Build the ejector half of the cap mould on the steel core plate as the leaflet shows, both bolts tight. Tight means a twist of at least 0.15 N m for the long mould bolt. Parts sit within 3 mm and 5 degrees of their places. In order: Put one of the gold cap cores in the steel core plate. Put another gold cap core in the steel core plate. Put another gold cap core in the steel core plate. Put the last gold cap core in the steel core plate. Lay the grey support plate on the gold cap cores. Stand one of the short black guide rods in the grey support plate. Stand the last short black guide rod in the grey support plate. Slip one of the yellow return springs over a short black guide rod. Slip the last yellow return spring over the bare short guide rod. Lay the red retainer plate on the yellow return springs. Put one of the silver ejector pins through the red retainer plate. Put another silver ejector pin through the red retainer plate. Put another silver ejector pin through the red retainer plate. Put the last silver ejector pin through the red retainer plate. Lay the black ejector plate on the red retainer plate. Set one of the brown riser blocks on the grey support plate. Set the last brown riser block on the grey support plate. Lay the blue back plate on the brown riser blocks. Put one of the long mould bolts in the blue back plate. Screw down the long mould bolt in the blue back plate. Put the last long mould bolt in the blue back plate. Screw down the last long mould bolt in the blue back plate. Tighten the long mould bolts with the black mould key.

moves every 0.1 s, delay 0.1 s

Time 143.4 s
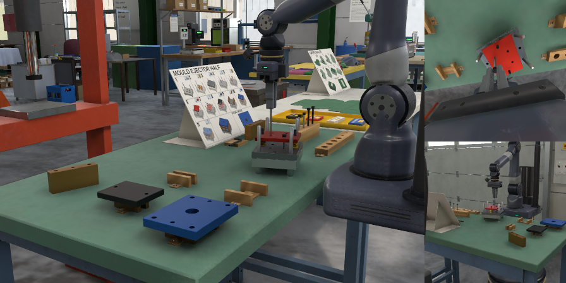C514 R540562575501600500546499589010e601460533

R501526500
R501528501
R500527501
R500522500
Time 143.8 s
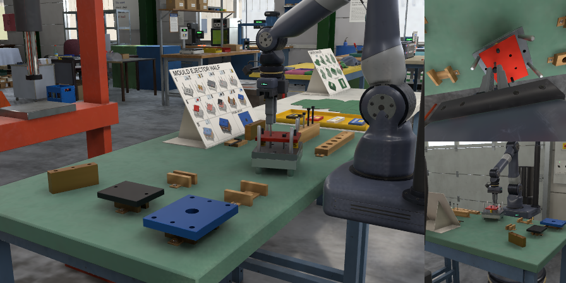C514 R540573575501600500546499589010e595461537

R500517500
R501511500
R501507500
hold
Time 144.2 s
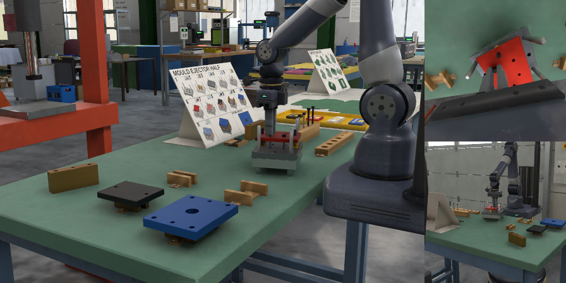C514 R540580575501600500546499589010e590462540

hold
hold
R500500500500500500514
R500500500500500500512
hold
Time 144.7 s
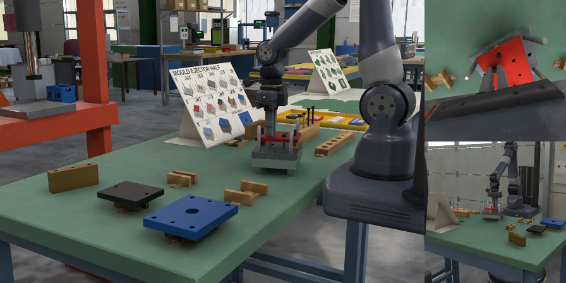C514 R540581575501600500546499589013e590462541

hold
R501495501
R501488502
R504484510
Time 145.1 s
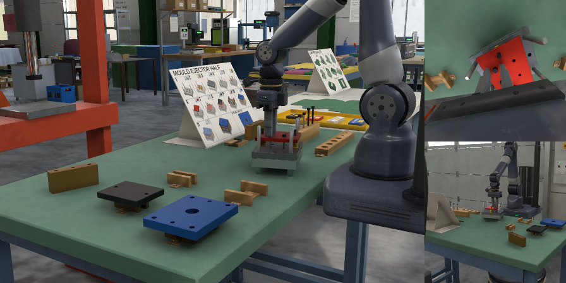C514 R540580575501600500546499589022e590462540

R511484523
R516486536500501500506
R519490544500502500500
R520494547
